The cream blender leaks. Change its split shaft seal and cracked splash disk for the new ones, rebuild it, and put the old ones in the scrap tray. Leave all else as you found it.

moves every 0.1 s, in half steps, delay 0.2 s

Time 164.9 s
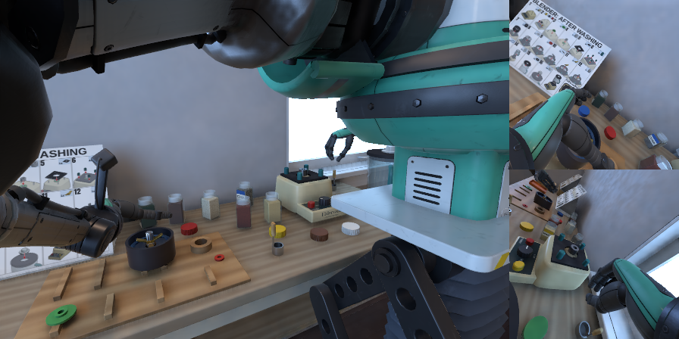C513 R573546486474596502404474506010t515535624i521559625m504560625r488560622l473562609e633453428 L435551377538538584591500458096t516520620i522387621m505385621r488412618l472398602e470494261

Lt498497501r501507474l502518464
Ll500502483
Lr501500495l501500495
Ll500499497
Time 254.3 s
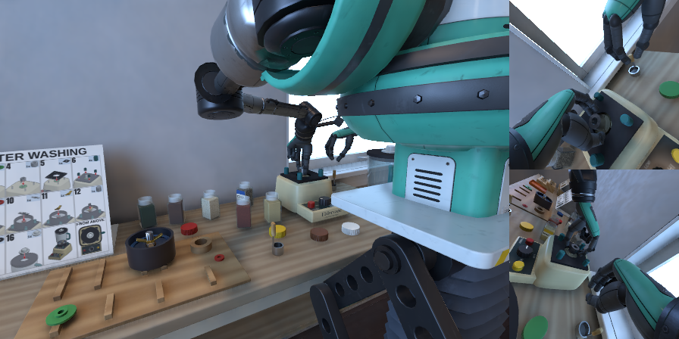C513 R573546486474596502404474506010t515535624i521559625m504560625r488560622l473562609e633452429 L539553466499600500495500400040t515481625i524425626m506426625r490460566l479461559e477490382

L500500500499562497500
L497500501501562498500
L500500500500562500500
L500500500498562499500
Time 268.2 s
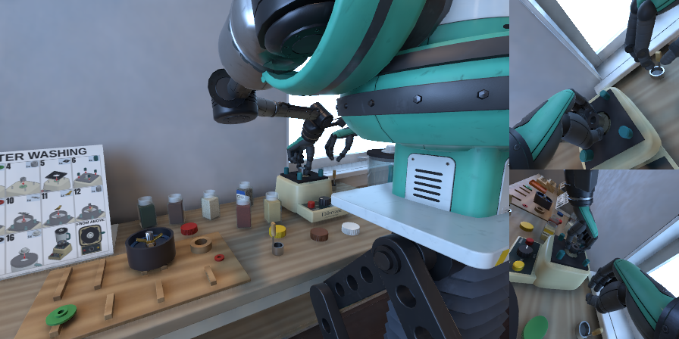C513 R573546486474596502404474506010t515535624i521559625m504560625r488560622l473562609e633452429 L539554466500600499539500408013t515473624i515433625m506456568r490460560l479460555e486493385

hold
hold
Lm500499498r500499499l500499499
hold
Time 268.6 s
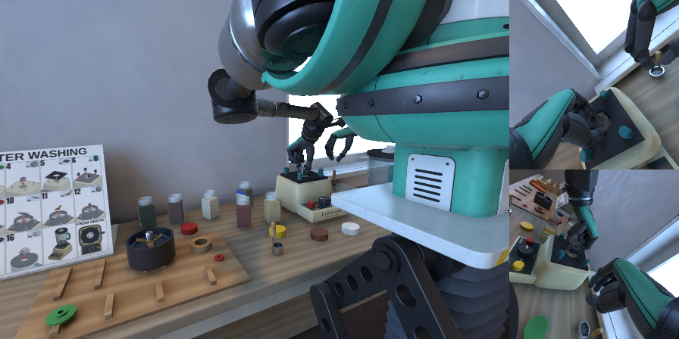C513 R573546486474596502404474506010t515535624i521559625m504560625r488560622l473562609e633452429 L539554466500600500539500408014t515473624i515433625m506455563r490458556l478458551e486493385

hold
Lr499499499l500500499
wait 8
L500498500500498500500
L500498500500486500500
L500498500500474500500
L500498500500468500500
L498498499500468500500
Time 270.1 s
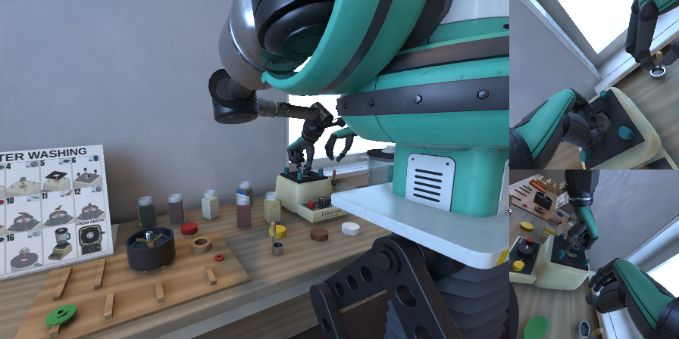C513 R573546486474596502404474506010t515535624i521559625m504560625r488560622l473562609e633452429 L539554466500600499544500410014t515473624i515433625m506455563r489458556l478458551e489493385

L499498497500466500500
L501498498500466500500
L500498500500466500500
L500498500502468501500
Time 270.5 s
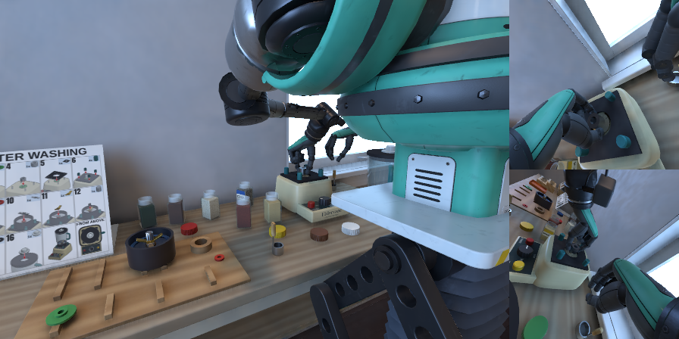C513 R573546486474596502404474506010t515535624i521559625m504560625r488560622l473562609e633452429 L539554466500600499566499425013t515473624i515433625m506455563r489458556l478458551e495494387

L500496500502470501500
L501498498499482502500
L498498499499492502500
hold
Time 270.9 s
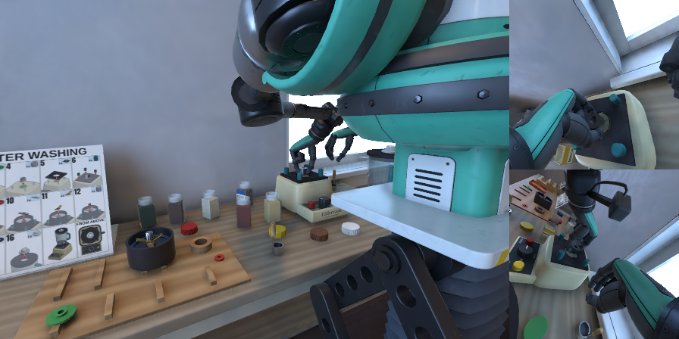C513 R573546486474596502404474506010t515535624i521559625m504560625r488560622l473562609e633452429 L539554466500600500579500439014t514473624i515433625m506455563r489458556l478458551e501495388

hold
Lt502493499i501506499
Lt500498500i500502500
Lt500501500i500499500
L500500500t500501500i500499500
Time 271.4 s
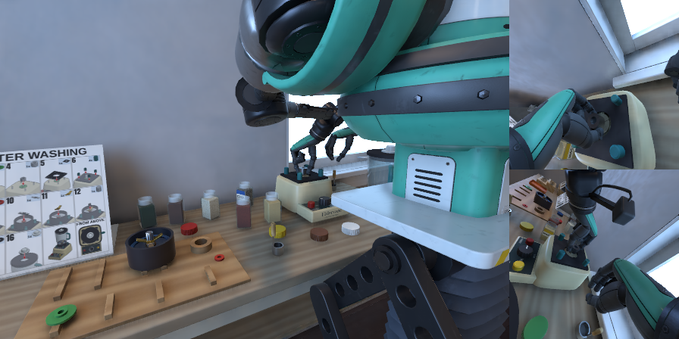C513 R573546486474596502404474506010t515535624i521559625m504560625r488560622l473562609e633452429 L539554466500600499580500440016t515475624i515432625m506455563r489458556l478458551e502495388

Lt500502500i500498500
L501500498t500502500i500497500
Lt500503500i500497500
Lt500503500m500501503r500501502l500501501
Li500498500m500501506r501503503l501503503
Lm500500506r500501506l501502505
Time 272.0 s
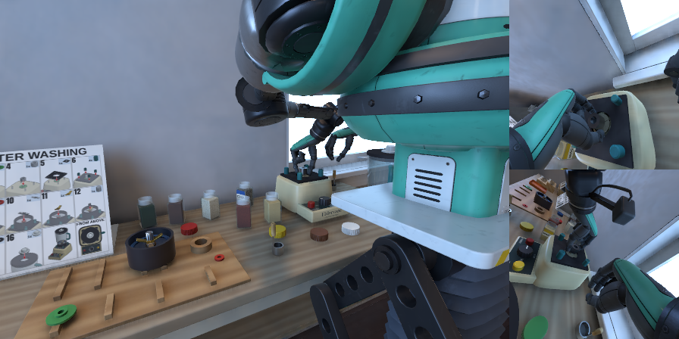C513 R573546486474596502404474506010t515535624i521559625m504560625r488560622l473562609e633452429 L539554466500600499580500440021t514478624i515429625m506456565r490459557l478459551e502495388

Lm500500506r500501504
Lt501501500m500500505r500500503
Lm500501504r500500502l500500502
Lm500500502r500500502
